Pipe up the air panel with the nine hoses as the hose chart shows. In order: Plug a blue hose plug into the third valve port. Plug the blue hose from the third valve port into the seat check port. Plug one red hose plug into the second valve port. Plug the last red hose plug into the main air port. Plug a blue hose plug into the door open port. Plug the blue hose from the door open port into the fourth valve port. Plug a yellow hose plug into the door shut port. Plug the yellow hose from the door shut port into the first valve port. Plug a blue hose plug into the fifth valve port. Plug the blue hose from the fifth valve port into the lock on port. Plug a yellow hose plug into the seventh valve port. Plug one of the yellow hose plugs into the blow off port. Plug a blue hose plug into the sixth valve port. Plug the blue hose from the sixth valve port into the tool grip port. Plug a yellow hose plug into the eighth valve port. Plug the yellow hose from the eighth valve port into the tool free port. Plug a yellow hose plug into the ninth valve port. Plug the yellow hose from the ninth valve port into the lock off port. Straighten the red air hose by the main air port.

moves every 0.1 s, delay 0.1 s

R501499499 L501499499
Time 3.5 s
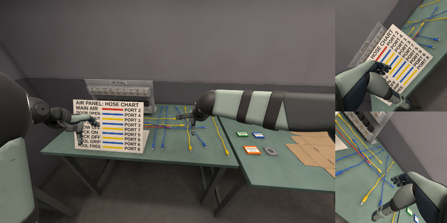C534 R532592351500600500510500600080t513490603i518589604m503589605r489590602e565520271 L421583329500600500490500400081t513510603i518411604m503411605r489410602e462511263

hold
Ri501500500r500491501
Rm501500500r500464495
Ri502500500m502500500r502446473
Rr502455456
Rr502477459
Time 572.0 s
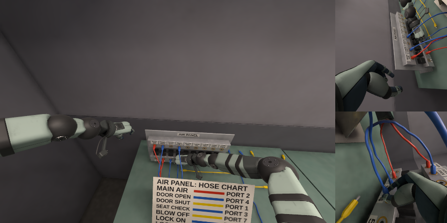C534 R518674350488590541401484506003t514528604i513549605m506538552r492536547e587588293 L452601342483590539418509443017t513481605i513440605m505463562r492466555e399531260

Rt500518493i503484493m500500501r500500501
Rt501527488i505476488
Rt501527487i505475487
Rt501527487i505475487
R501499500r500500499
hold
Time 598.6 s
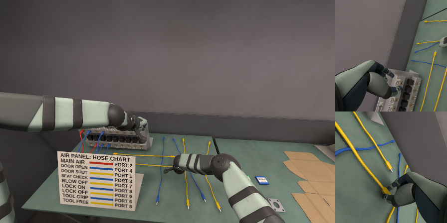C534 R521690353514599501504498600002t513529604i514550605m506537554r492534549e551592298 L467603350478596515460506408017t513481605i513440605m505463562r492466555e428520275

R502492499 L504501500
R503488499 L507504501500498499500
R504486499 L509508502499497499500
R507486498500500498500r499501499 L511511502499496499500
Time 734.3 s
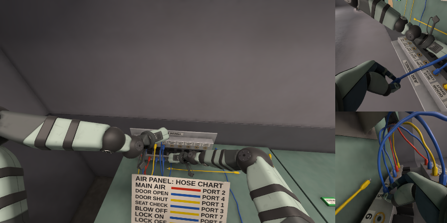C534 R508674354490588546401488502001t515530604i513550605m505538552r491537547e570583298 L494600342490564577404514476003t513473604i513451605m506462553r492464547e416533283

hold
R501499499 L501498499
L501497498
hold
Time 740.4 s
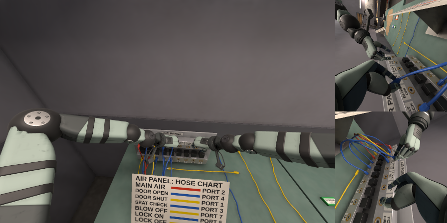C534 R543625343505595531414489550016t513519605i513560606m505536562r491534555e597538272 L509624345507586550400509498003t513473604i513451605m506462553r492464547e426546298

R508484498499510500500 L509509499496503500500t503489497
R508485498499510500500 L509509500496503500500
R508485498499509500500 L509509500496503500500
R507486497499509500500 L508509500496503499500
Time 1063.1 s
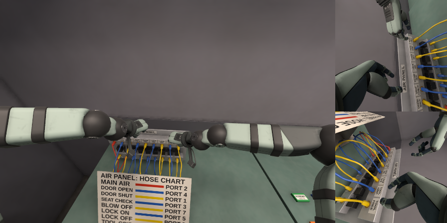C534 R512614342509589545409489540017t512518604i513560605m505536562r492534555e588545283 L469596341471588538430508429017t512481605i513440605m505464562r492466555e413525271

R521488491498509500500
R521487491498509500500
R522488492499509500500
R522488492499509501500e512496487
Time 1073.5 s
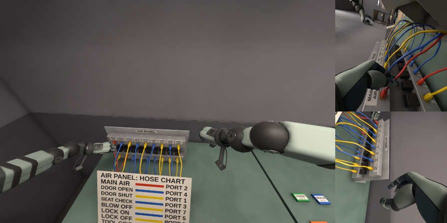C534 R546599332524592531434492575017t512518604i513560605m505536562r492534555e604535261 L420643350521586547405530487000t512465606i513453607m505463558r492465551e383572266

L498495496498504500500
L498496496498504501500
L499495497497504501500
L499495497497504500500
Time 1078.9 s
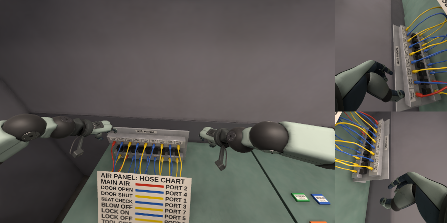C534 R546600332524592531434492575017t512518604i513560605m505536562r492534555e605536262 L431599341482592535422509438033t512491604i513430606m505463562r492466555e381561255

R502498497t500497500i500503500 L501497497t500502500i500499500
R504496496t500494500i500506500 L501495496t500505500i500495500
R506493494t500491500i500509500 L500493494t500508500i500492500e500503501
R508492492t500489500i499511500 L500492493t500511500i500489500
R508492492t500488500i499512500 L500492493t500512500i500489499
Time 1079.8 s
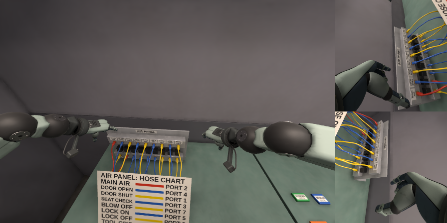C534 R550595329524592532434492575045t512500604i512580605m505536562r492534555e608536257 L431595338483592536422509438059t512509604i513412604m505463562r492466555e380563254

L500498498
hold
hold
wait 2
B494500500
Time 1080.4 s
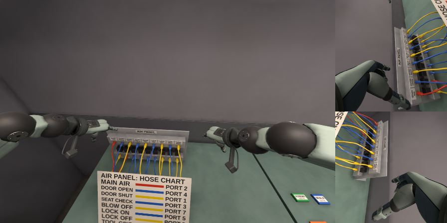C534 R550595328524592531434492575059t512490603i513587604m505536562r492534555e609536256 L430594337482592535422509438061t512510603i513411604m505463562r492466555e380563254

B481500500
B466500500
B453500500
B444500500
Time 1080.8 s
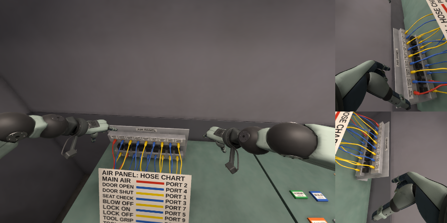C535 R550596326524592531434493575059t512490603i513587604m505536562r492534555e609536252 L430595336482592535422508438061t512510603i513411604m505463562r492466555e380563250

B439500500
L501500500 B439500500
B443500500
B450500500
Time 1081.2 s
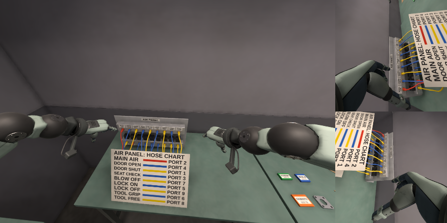C534 R550595328524592532434492575059t512490603i513587604m505536562r492534555e609536257 L431594337483592536422509438061t512510603i513411604m505463562r492466555e380563256

B460500500
B473500501
B488500501
hold
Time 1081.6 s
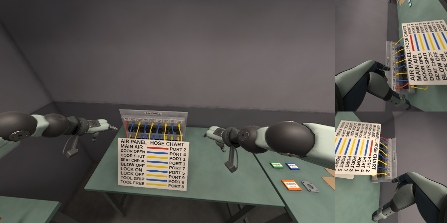C534 R550595329524592532434492575059t512490603i513587604m505536562r492534555e609536258 L431594338482592536422509438061t512510603i513411604m505463562r492466555e380563257

hold
hold
hold
hold
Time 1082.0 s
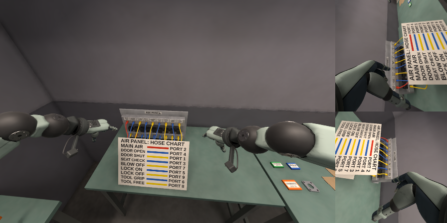C534 R550596328524592531434492575059t512490603i513587604m505536562r492534555e609536255 L430595337482592535422509438061t512510603i513411604m505463562r492466555e380563253

hold
hold
hold
hold
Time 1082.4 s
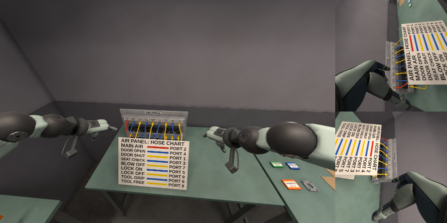C534 R550595328524592532434492575059t512490603i513587604m505536562r492534555e609536257 L431594337483592536422509438061t512510603i513411604m505463562r492466555e380563255

hold
hold
hold
hold
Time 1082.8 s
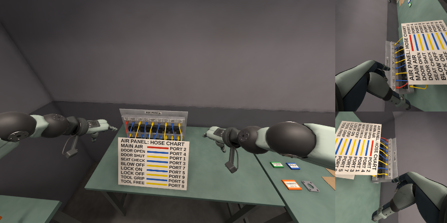C534 R550595328524592531434492575059t512490603i513587604m505536562r492534555e609536255 L430594337482592535422509438061t512510603i513411604m505463562r492466555e380563254

hold
hold
hold
hold
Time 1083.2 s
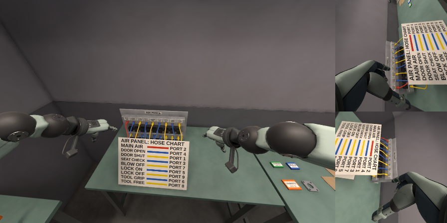C534 R550595328524592531434492575059t512490603i513587604m505536562r492534555e609536256 L430594337483592535422509438061t512510603i513411604m505463562r492466555e380563254

hold
hold
hold
hold
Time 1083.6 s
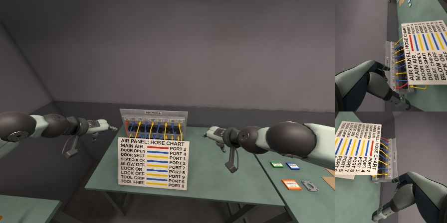C534 R550595328524592531434492575059t512490603i513587604m505536562r492534555e609536256 L430594337482592535422509438061t512510603i513411604m505463562r492466555e380563254

hold
hold
hold
hold
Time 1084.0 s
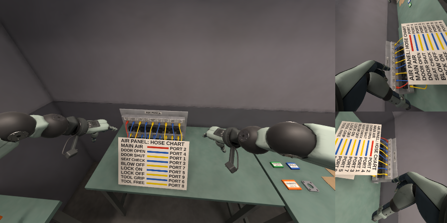C534 R550595328524592531434492575059t512490603i513587604m505536562r492534555e609536256 L430594337482592535422509438061t512510603i513411604m505463562r492466555e380563254

done
